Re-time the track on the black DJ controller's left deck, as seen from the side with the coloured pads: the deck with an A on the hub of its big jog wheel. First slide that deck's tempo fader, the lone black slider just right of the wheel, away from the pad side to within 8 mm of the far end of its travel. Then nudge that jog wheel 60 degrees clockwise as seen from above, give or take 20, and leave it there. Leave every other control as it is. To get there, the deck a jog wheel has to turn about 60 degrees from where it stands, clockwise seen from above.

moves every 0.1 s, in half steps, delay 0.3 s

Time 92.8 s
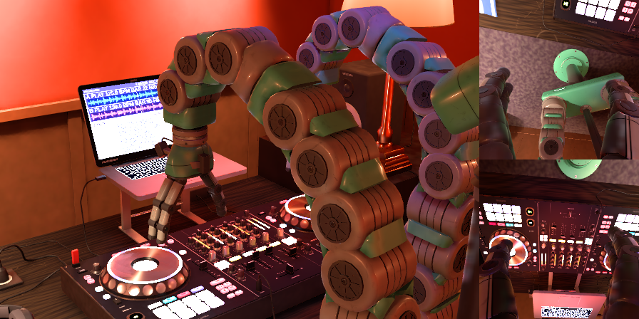C521 R543636608502600501429502430126t500425646i512574647m488574647e586566559 L484627513499600499570502572126t500575645i512426647m488426647e525567467

hold
Rt500508503i500496502m500496502
Rt500532510i500481507m500481507
Rt500565508i500458510m500458510
Rt500588493i500447507m500447507
Rt500585475i500451502m500451502
Ri500470499m500470499
Rt500527483
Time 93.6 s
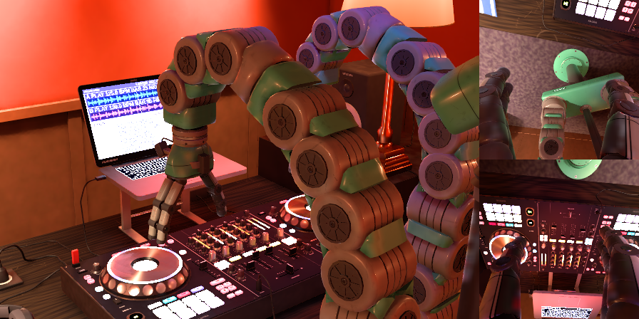C521 R543636608502600501429502430063t500469656i512548655m488548655e586566559 L484627513499600499570502572126t500575645i512426647m488426647e525567467

Rt500519487
Rt500519487
R490506497t500516489i500487498m500487498
R477514492500502500500t500517488
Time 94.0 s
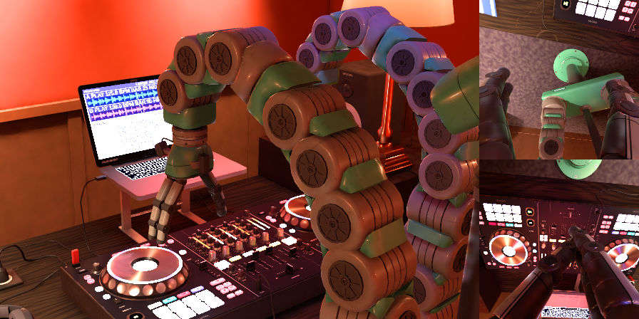C521 R543636608502600501429502430000t500520644i512522657m488522657e586566559 L484627513499600499570502572126t500575645i512426647m488426647e525567467

R458526485t500516489
R443538479500504500500t500517488
R431548475500504500500t500516489
R424552473499504502500t500517488
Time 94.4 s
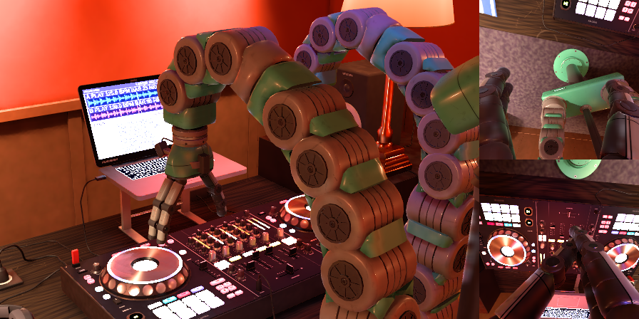C521 R540638607502600501428502431000t500521643i512523657m488523657e583567559 L484627513499600499570502572126t500575645i512426647m488426647e525567467

R420554475501504503500t500516489
R423558477501506503500t500517488
R425562478499506502500t500516489
R426564481501504503500t500517488
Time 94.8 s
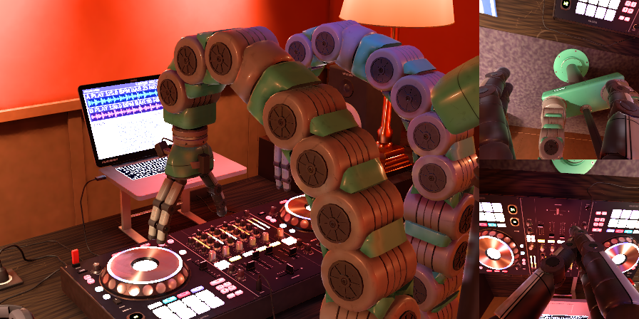C521 R525648602503600501426503432000t500521644i512523657m488523657e571570558 L484627513499600498570502572126t500575645i512426647m488426647e526567467

R430566485501504503500t500516489
R433568489501506503500t500517488
R439576493t500516489
R445582496501504503500t500517488e440536505
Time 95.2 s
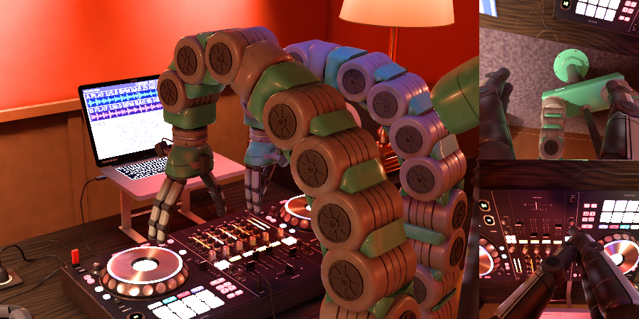C521 R510661598503600501424503435000t500521644i512523657m488523657e558575558 L484627513499600498570502572126t500575645i512426647m488426647e526567467

R454584499501506503500t500516489e444538510
R461578508t500517488
R472566509501504503500t500516489
R480550511t500517488
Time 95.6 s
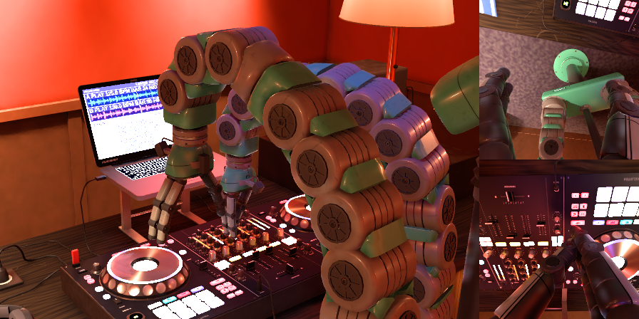C521 R498678597503600500422503438000t500521644i512523657m488523657e545583560 L484627513499600499570502572126t500575645i512426647m488426647e525567467

R491532508t500516489
R496514502t500517488
Rt500516489
Rt500517488
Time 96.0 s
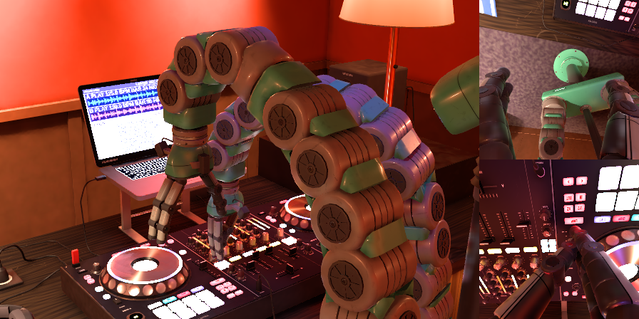C521 R492690599502600500420502440000t500521644i512523657m488523657e539588564 L484627513499600499570502572126t500575645i512426647m488426647e525567467

Rt500516489
R499510502t500517488
R495526504t500516489
R492536509t500517488
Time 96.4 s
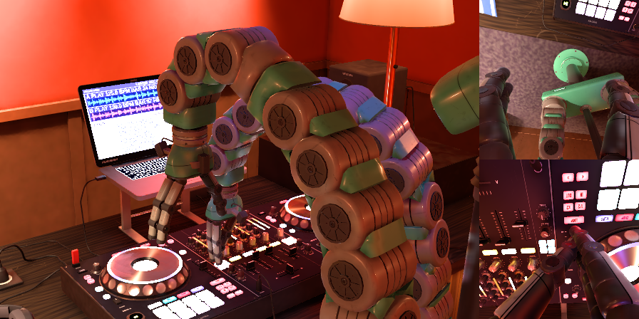C521 R492691599502600501420502440000t500521644i512523657m488523657e539588564 L484627513499600499570502572126t500575645i512426647m488426647e525567467

R489538515t500516489
R486532520t500517488
R482520524t500516489
R479510525t500517488
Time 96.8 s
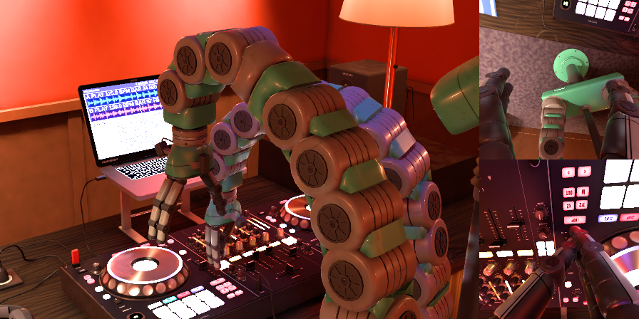C521 R491697600502600501420502440000t500521643i512523657m488523657e536592567 L484627513499600499570502572126t500575645i512426647m488426647e525567467

R479504525t500516489
R479502525t500517488
R479500525t500516489
R479500525t500517488
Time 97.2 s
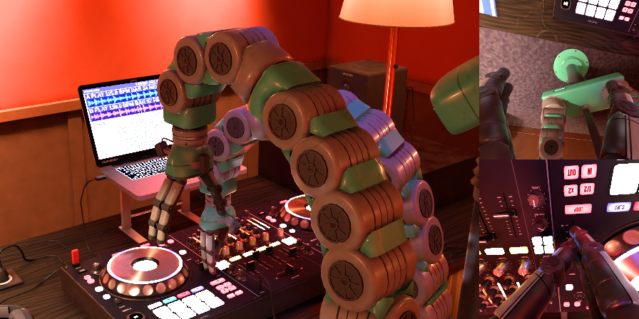C521 R487701605502600501420502440000t500521643i512523657m488523657e532594572 L484627513499600499570502572126t500575645i512426647m488426647e525567467

R479500525t500516489
R483502522t500517488
R488502516t500516489
R492494509t500517488
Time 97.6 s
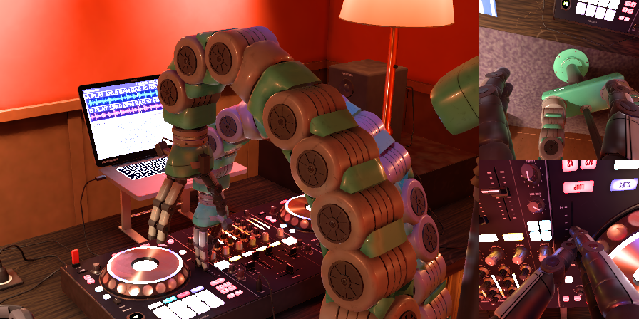C521 R482701611502600501420502440000t500521643i512523657m488523657e528596576 L484627513499600499570502572126t500575645i512426647m488426647e525567467

R495480504t500516489
R489462503t500517488
R480450503t500516489
R460454502t500517488
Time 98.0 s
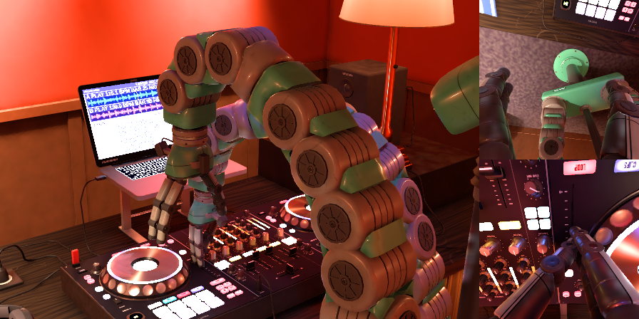C521 R480700613502600501420502440000t500521643i512523657m488523657e527597578 L484627513499600499570502572126t500575645i512426647m488426647e525567467

R434466504t500516489
R421484501t500517488
R423500502t500516489
R437514501t500517488
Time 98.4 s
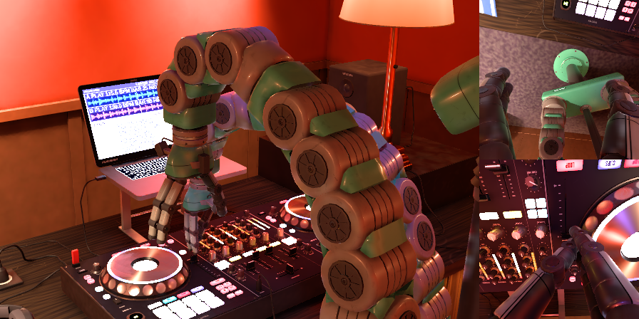C521 R474691614502600501420502440000t500521643i512523657m488523657e523596578 L484627513499600499570502572126t500575645i512426647m488426647e526567467

R456518500t500516489
R475518500t500517488
Rt500516489
Rt500517488
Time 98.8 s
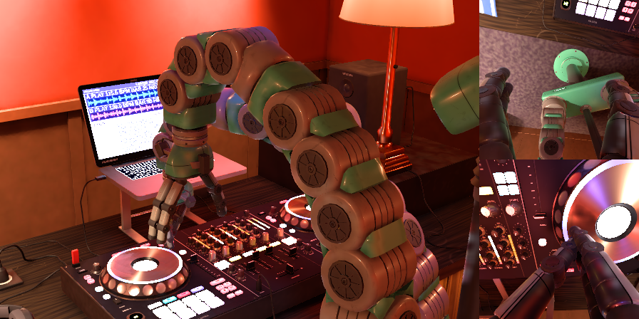C521 R460691614503600501420502440000t500521643i512523657m488523657e513602581 L484627513499600499570502572126t500575645i512426647m488426647e526567467

Rt500516489
R500500500500500500500t500517488
R498508499t500516489
R497518501t500517488
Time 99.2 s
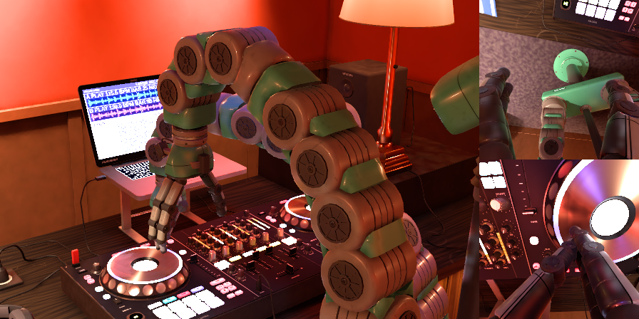C521 R458692614502600501420502440000t500521643i512523657m488523657e512602581 L484627513499600499570502572126t500575645i512426647m488426647e525567467

R497522501t500516489
R498518499t500517488
R503512495t500516489
R512510491t500517488
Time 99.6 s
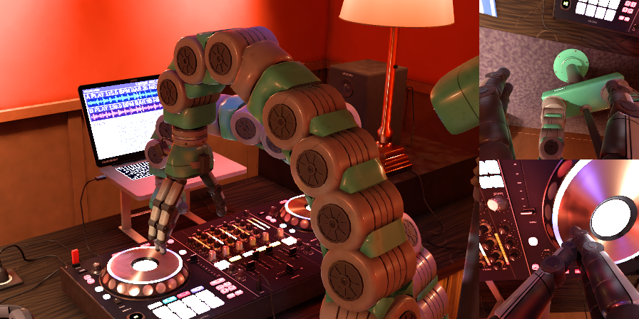C521 R457695615502600501420502440000t500521643i512523657m488523657e511604581 L484627513499600499570502572126t500575645i512426647m488426647e525567467

R521508484t500516489
R527508476t500517488
R527508472t500516489
R525508468t500517488
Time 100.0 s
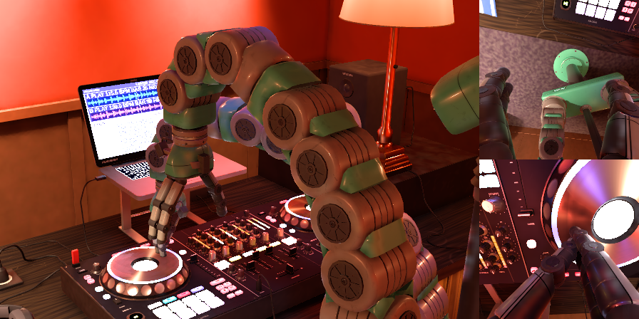C521 R458696613501600501420501440000t500521644i512523657m488522657e513602580 L484627513499600499570502572126t500575645i512426647m488426647e525567467

R522508466t500516489
R519510463t500517488i500486498
R513510468t500516489i500485498
R508508474t500517488
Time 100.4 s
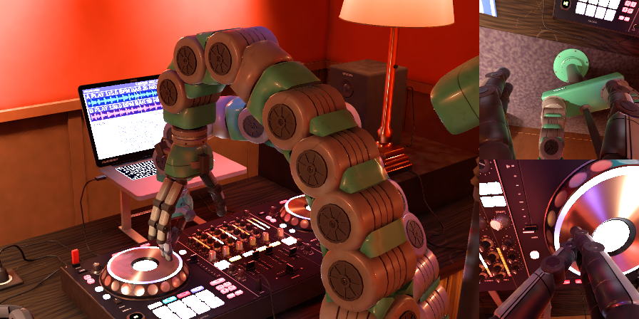C521 R463696607501600500420501440000t500522643i512524658m488522657e517599574 L484627513499600499570502572126t500575645i512426647m488426647e525567467

R504508484t500515489i500483498
Rt500517488i500485498
R504508498t500515489i500489499
Rt500518487
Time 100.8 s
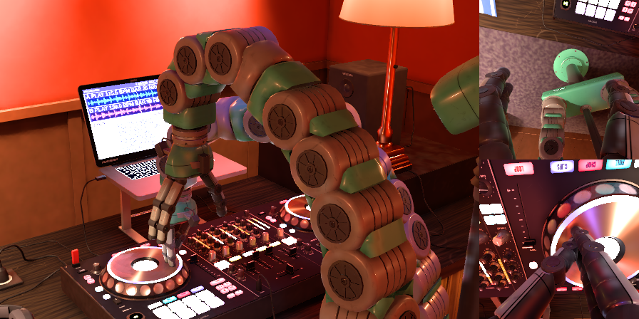C521 R465696601501600501420501440000t500522643i512525658m488523657e518598570 L484627513499600499570502572126t500575645i512426647m488426647e525567467

Rt500517488
Rt500518487
R503502499t500517489
R503490499t500518487
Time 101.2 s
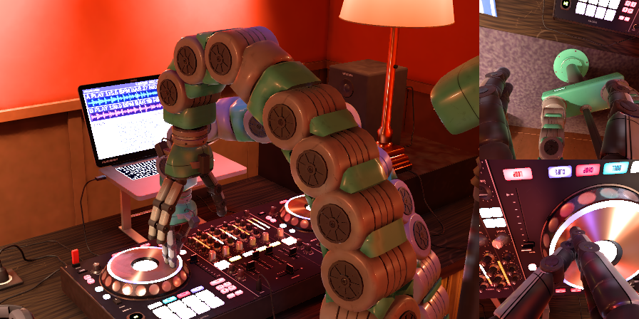C521 R465696601501600501420501440000t500521644i512524658m488523657e518598570 L484627513499600499570502572126t500575645i512426647m488426647e525567467

R506470497t500517488
R512448491t500518487
R522436482t500517489e527468472
R531430474t500518487
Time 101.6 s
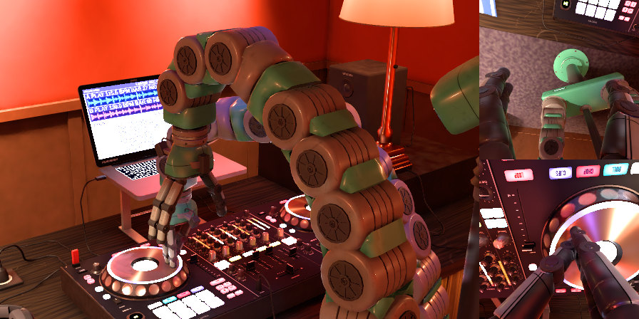C521 R465694601502600501420502440000t500521644i512524658m488523657e519596569 L484627513499600499570502572126t500575645i512426647m488426647e525567467

R541432468t500517488
R552438458t500518487
R557446457t500517488
R558458459t500518487
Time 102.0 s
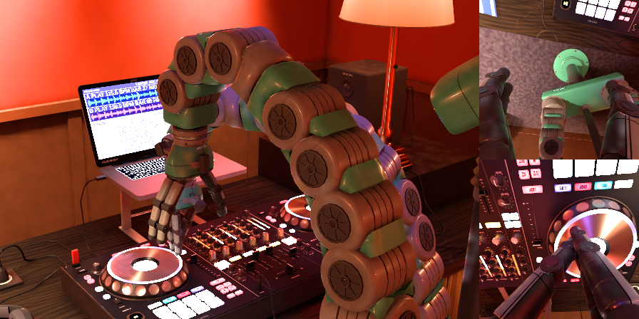C521 R470681597501600501420502440000t500521644i512524658m488523657e527589562 L484627513499600499570502572126t500575645i512426647m488426647e525567467

R549468466t500517488
R535474474t500518487
R521486484t500517489
Rt500518487
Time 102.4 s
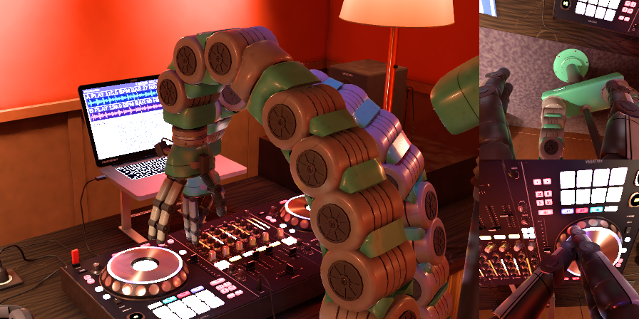C521 R482671588501600501420502440000t500521644i512524658m488523657e539581554 L484627513499600499570502572126t500575645i512426647m488426647e525567467

Rt500517488
Rt500518487
Rt500517489
Rt500518487
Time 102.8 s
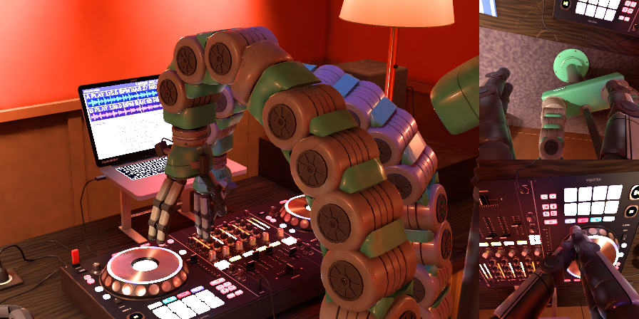C521 R486668585502600501420502440000t500521644i512524658m488523657e541580552 L484627513499600499570502572126t500575645i512426647m488426647e525567467

Rt500517489
Rt500518487
Rt500517489
Rt500518487
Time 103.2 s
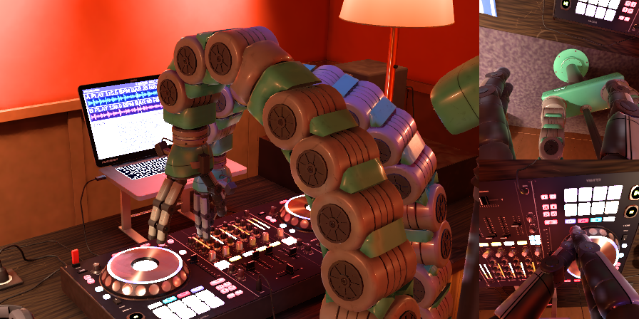C521 R486668585502600501420502440000t500521644i512524658m488523657e541580552 L484627513499600499570502572126t500575645i512426647m488426647e525567467

Rt500516489
Rt500516488i500490499
Rt500517488
Rt500516489
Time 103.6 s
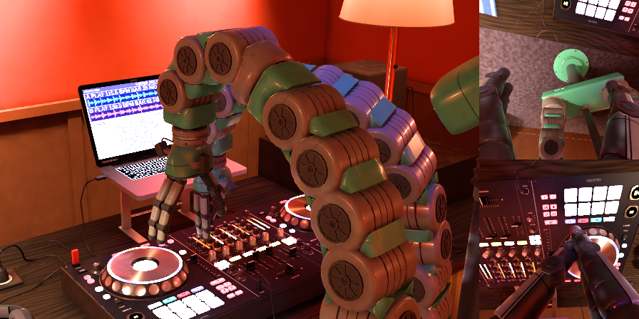C521 R486668585502600501420502440000t500522643i512524658m488523657e541580552 L484627513499600499570502572126t500575645i512426647m488426647e525567467

Rt500517488
Rt500516489
Rt500517488
Rt500515489
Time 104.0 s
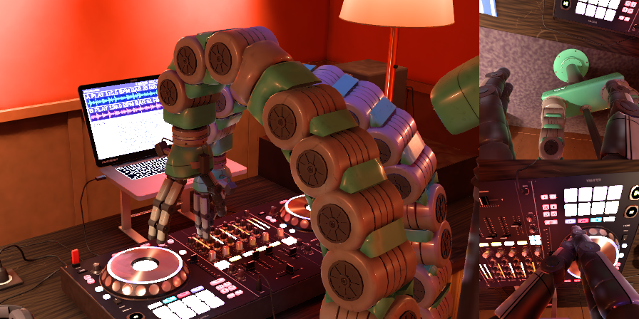C521 R486668585502600501420502440000t500522643i512524658m488523657e541580552 L484627513499600499570502572126t500575645i512426647m488426647e525567467

Rt500517488
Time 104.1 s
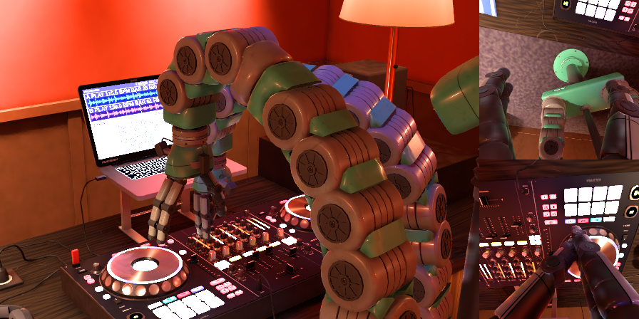C521 R486668585502600501420502440000t500522643i512524658m488523657e541580552 L484627513499600499570502572126t500575645i512426647m488426647e525567467

Rt500516489
Rt500517488
Rt500516489
Rt500517488
Rt500515489
Rt500517488
Rt500515489
Rt500517488
Rt500516489
Rt500517488
Rt500515489
Rt500517488
Rt500515489
Rt500517488
Rt500516489
Rt500517488
Rt500515490
Rt500516489
Rt500514490
Rt500515490
Rt500516489
hold
hold
Rt500515490
hold
Rt500516489
Rt500514490
Rt500515490
Rt500516488
Rt500516489
Rt500517488
Rt500516489
Rt500516488
Rt500514490
Rt500515490
Rt500516489
Rt500517488
Rt500514490
hold
Rt500516489
Rt500517488
Rt500515489
Rt500514490
hold
Rt500515489
Rt500517488
Rt500515489
Rt500517488
hold
Rt500515489
Rt500514490
Rt500516489
Rt500515489
hold
Rt500516489
Rt500515489
hold
Rt500516489
Rt500515489
hold
Rt500516489
Rt500515489
hold
Rt500514490
Rt500516488
Rt500515489
hold
Rt500516488
Rt500515489
hold
Rt500516488
Rt500515489
hold
Rt500516488
Rt500515490
hold
Rt500516488
Rt500514490
hold
hold
Rt500516488
Rt500515490
hold
Rt500516488
Rt500514490
hold
Rt500516488
Rt500515490
hold
Rt500516489
Rt500514490
hold
Rt500513491
Rt500514490
hold
hold
Rt500516489
Rt500514490
hold
Rt500516489
Rt500514490
hold
Rt500516489
Rt500514490
hold
Rt500516489
Rt500514490
hold
Rt500516489
Rt500514490
hold
Rt500516489
Rt500514490
hold
Rt500516489
Rt500514490
hold
Rt500516489
Rt500514490
hold
Rt500516489
Rt500514490
hold
Rt500516489
Rt500514490
hold
Rt500516489
Rt500514490
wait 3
Rt500516489
Rt500514490
done
